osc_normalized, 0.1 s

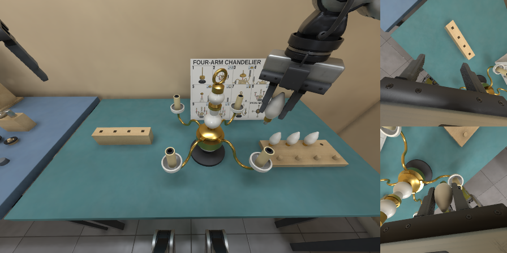R 367 -204 281, 0 -1 -100, -58 -82 1, 33. L 365 353 356, 20 8 -98, 64 -77 7, 76. Base. Head 0 46. Camera 121 0 477, 70 0 -72, 0 -100 0

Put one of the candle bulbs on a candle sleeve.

[-0.026, 0.104, 0.000, 0.004, 0.001, 0.205, 1.00, 0.000, 0.000, 0.000, 0.000, 0.000, 0.000, -0.38, 0.000, 0.000, 0.000, 0.000, 0.000]
